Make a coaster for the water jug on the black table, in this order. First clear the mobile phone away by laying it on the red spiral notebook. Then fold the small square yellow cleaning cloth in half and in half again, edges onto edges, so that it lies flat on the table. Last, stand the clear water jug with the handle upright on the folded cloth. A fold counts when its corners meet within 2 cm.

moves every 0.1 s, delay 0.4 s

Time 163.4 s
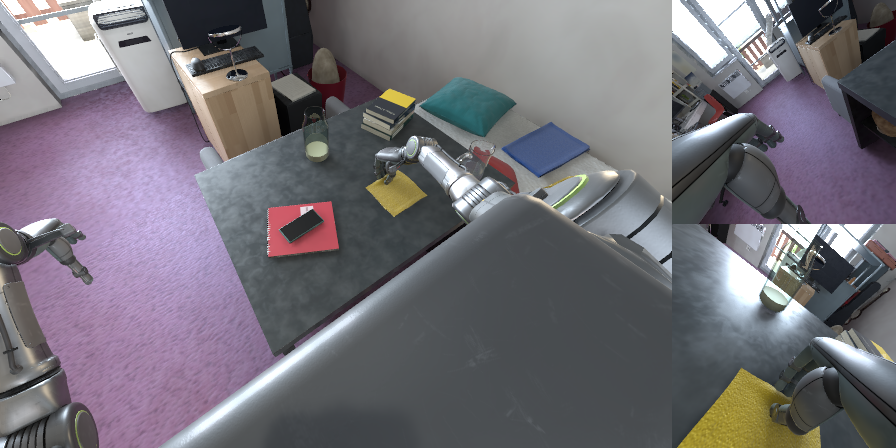C556 R548707442499600501443499582018t518534648i525569649m505570649r485570645l467572630e585628343 L351656329500600500558500418114t518513647i525376648m505376649r485375645l467377622e396639237

Rt500504499i500496499m500499499r500494500l500495500
Rt501517496i499492497m500497498r500495500
Rt502528491i498486494m500494496
R501500497t504535487i498482492m501492496
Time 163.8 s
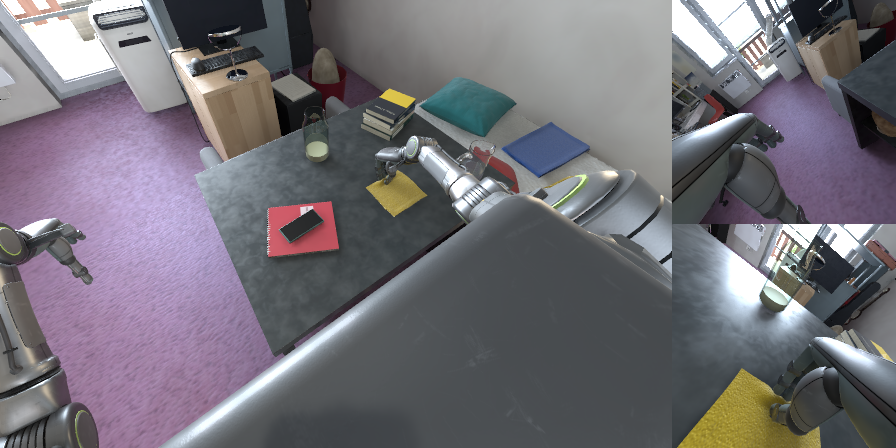C556 R548707442499600501443498582011t518533648i525563650m505562650r485564645l467564630e585628343 L351656329500600500558500418114t518513647i525376648m505376649r485375645l467377622e396639237

R501494496501500501500
R503486494502500502500m501493497
R505477492504500503500t504529488i497482492m500492496
R506470490505500503500
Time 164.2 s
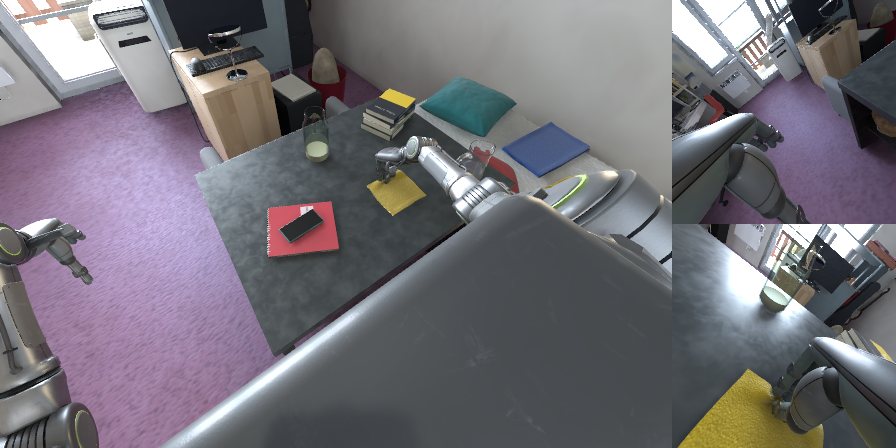C556 R548707442499600501443498582000t517540647i524558649m505558648r485558645l467560630e585628343 L351656329500600500558500418114t518513647i525376648m505376649r485375645l467377622e396639237

R506470489505500503500t503529488m500491496
R504474490504500503500t504530488
R503483494m501491496
Rm501491496
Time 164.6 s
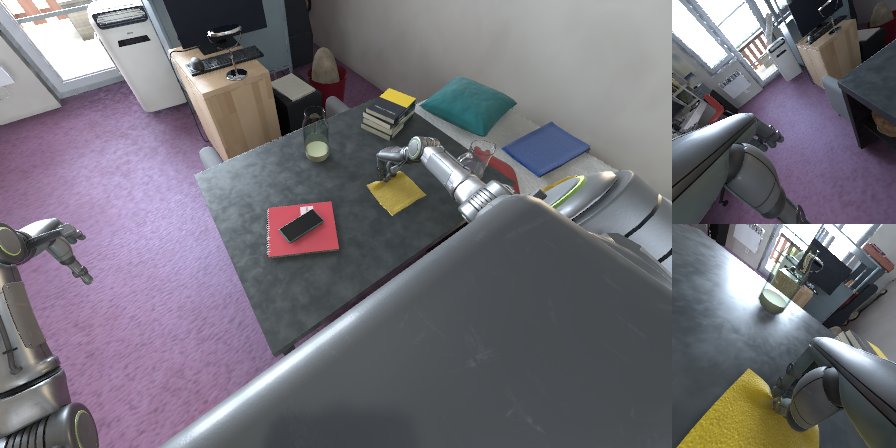C556 R549704440498600503443496582000t518543647i526559649m506558648r485557645l467559630e589628340 L351656329500600499558500418114t518513647i525376648m505376649r485375645l467377622e396639237

R500496498t504530488
hold
hold
Rt504530487
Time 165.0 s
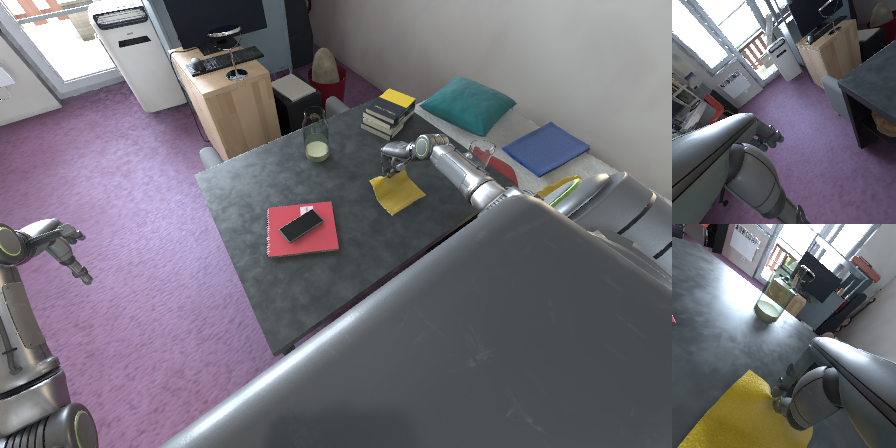C556 R550696438495600508443490582000t518544647i526559649m505558649r485557645l467559630e597627336 L350656329500600500558500418114t518513647i525376648m505376649r485375645l467377622e395639237

R501498497501500501500
R505496492504500503500
R510495485508499506500
R516494476514499510500
R521496468517499512500
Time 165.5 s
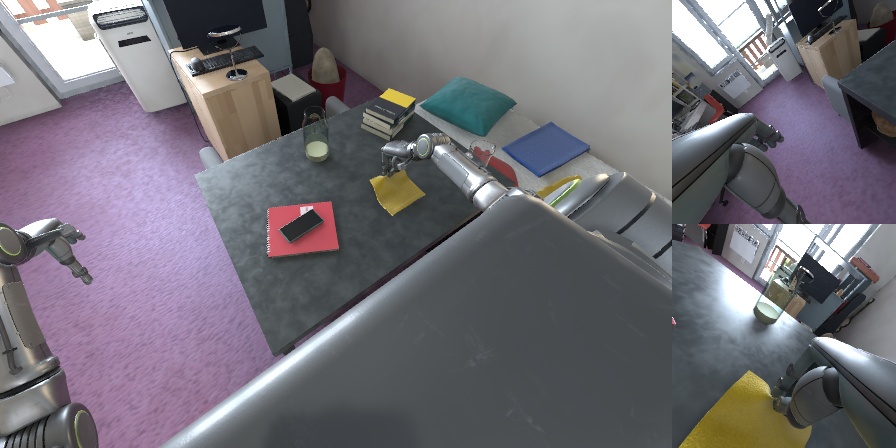C556 R550695438494600508443490582000t518544647i526559649m505558649r485557645l467559630e598627335 L350656329500600500558500418114t518513647i525376648m505376649r485375645l467377622e395639237

R522500468517499512500
R520504471515499511500t504530487
R516509477512500509500t504525489
R513512481509500507500
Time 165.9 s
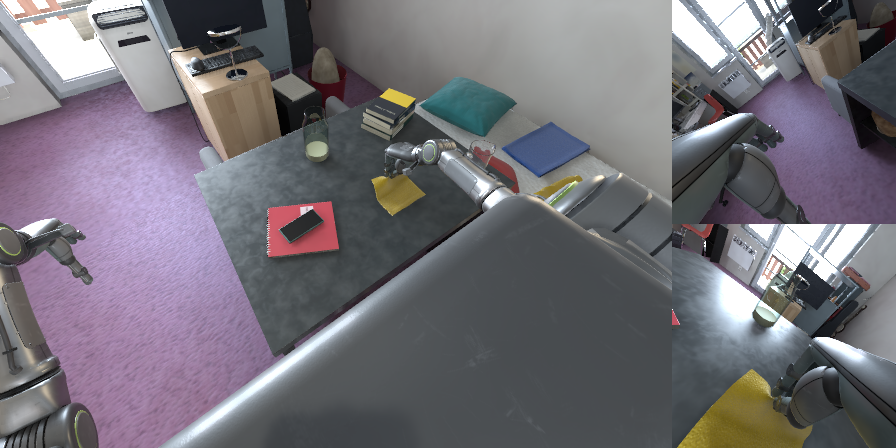C556 R553694435489598515443481580000t517544647i526559649m505558650r485557645l467559630e605628329 L351656329500600500558500418114t518513647i525376648m505376649r485375645l467377622e396639237

R511515484507501505500
R511516486506501505500
R510516487506501504500
R506511491
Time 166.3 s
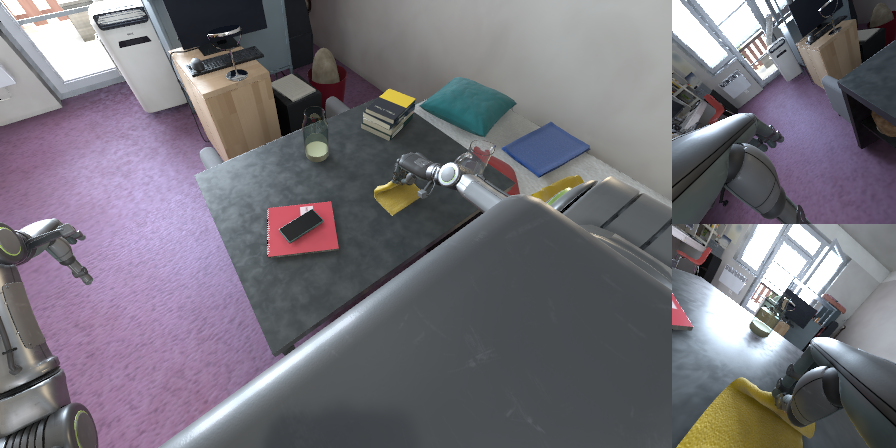C556 R558695427477592531446461574000t517549646i526557649m505557650r485557645l467559630e614629317 L350656329500600500558500418114t518513647i525376648m505376649r485375645l467377622e395639237

R503506495
hold
hold
hold
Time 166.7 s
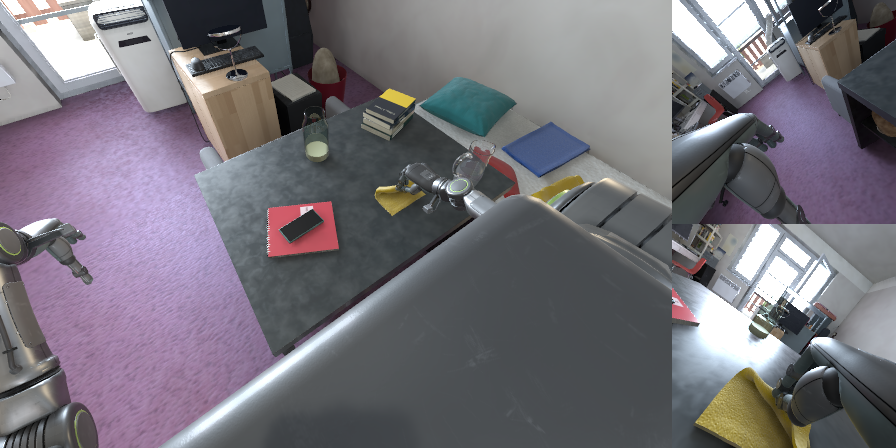C556 R562700422472588538449453572000t516550646i526557649m505555649r485557645l467559630e615632311 L350656329500600500558500418114t518513647i525376648m505376649r485375645l467377622e395639237

hold
hold
R504499496
R508500493
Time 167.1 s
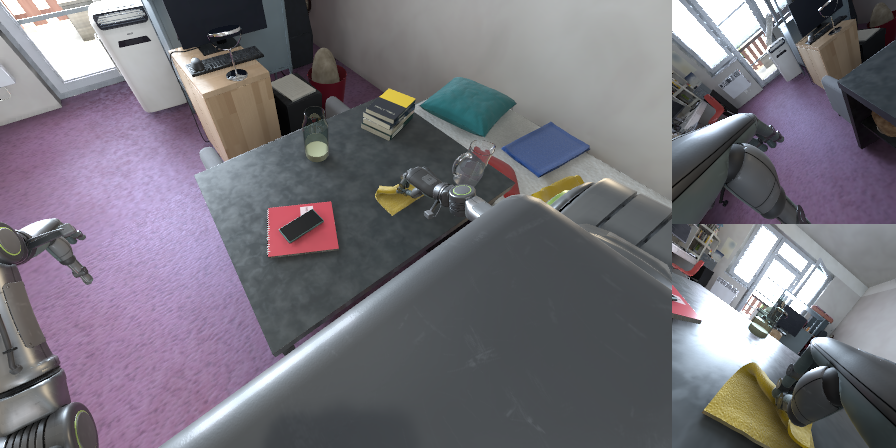C556 R562702421471587540449451571000t516550646i526557649m505555649r485557645l467559630e614633310 L350656329500600500558500418114t518513647i525376648m505376649r485375645l467377622e395639237

R512500490501499500500
R514500489
R514500489
R512500490
R508500492
R504500495
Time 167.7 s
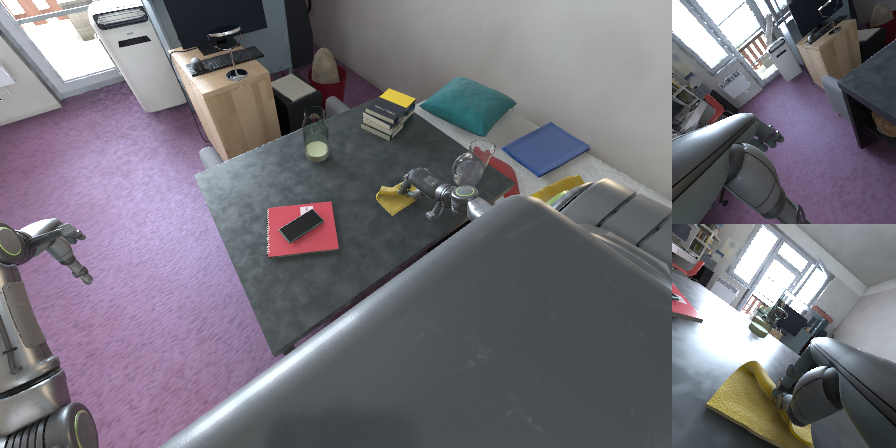C556 R564702420471587540449450571000t516550646i526557649m505555649r485557645l467559630e616633308 L350656329500600500558500418114t518513647i525376648m505376649r485375645l467377622e395639237

hold
hold
hold
hold
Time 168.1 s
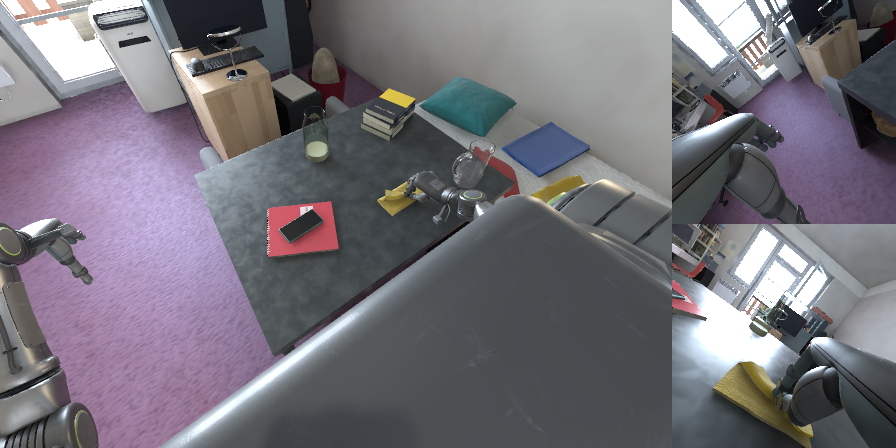C556 R568703417471587541449450570000t516550646i526557649m505555649r485557645l467559630e618632306 L350656329500600500558500418114t518513647i525376648m505376649r485375645l467377622e395639237

Rt505520491i498487494m501496497r500502500l500502500
Rt503505497i499501499m500508501r500508500l499508500
Rt501487502i499516501m500518501r499523502l499517501
Rt501480503i499522501m500520502r500518501l500518500
Ri499515501m500512499r501509499l501511499
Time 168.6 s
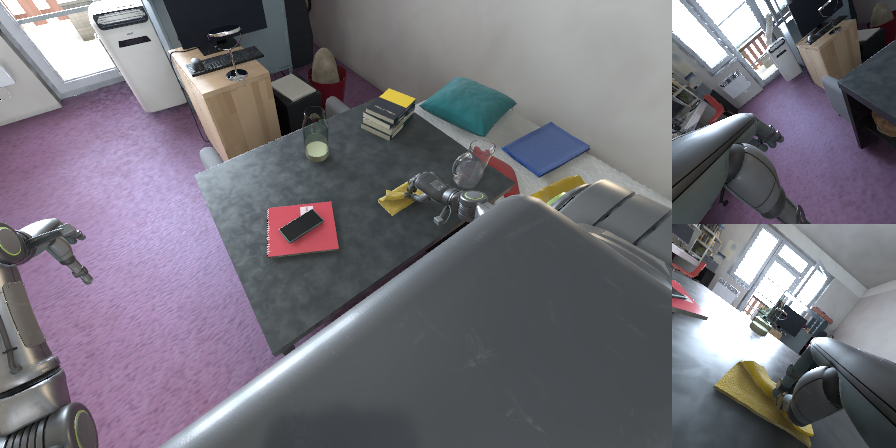C556 R569703417471587541449450570000t516550646i526557649m505555649r485557645l467560630e619631306 L350656329500600500558500418114t518513647i525376648m505376649r485375645l467377622e395639237

Ri499509500m500509500r501505498l501508499
Rr500504499
Rm500504500
Ri500501500
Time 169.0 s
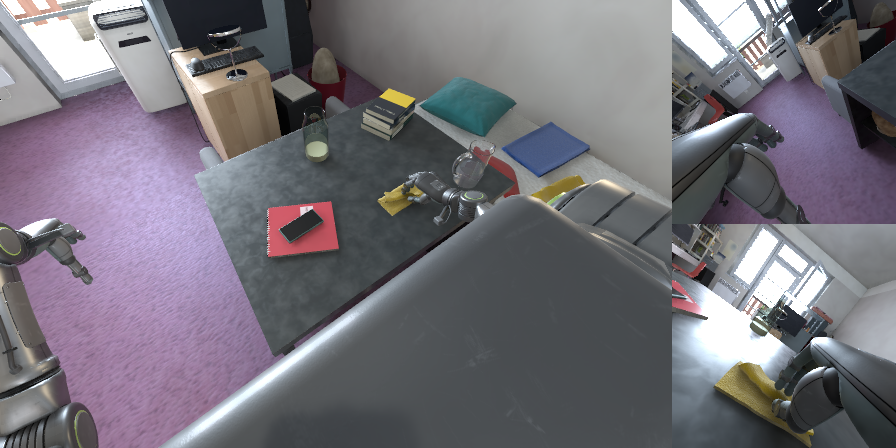C556 R568703417471587540449450570021t518536647i526575650m505574650r485577646l466578631e619631306 L350656329500600500558500418114t518513647i525376648m505376649r485375645l467377622e395639237

hold
R503498495
R508497488
R513494481
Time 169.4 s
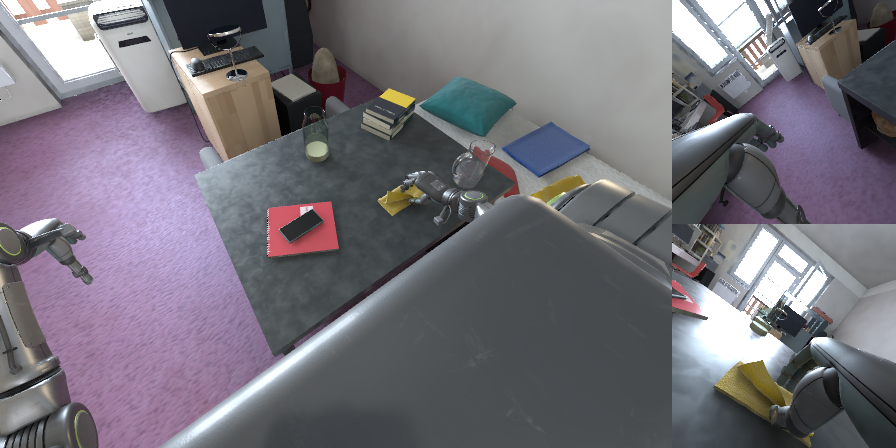C556 R568703417471587541449450570032t518531648i525580649m505581649r485581645l467583630e619631306 L350656329500600500558500418114t518513647i525376648m505376649r485375645l467377622e395639237

R517491476499499500500
R515487477498499499500
R511484484497500498500
R506480491496500497500
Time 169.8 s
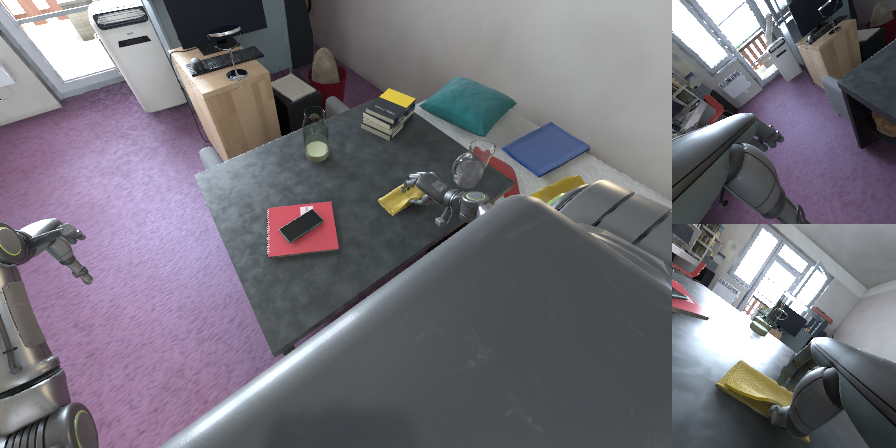C556 R570703415471587540449450570032t518531648i525580649m505581649r485581645l467583630e620631305 L350656329500600500558500418114t518513647i525376648m505376649r485375645l467377622e395639237

R503478495495500497500
R502478497495500496500
R501481499495502497500
R501484502495504498500
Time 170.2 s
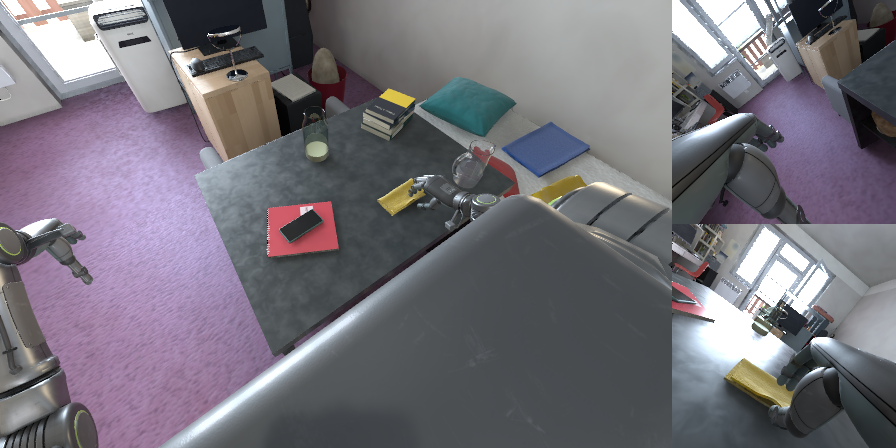C556 R574699409472588538448452571032t518531648i525580649m505581649r485581645l467583630e626627300 L350656329500600500558500418114t518513647i525376648m505376649r485375645l467377622e395639237

R501487503495505498500
R500489504495506498500
R499492504496507499500
R499493504497509500500
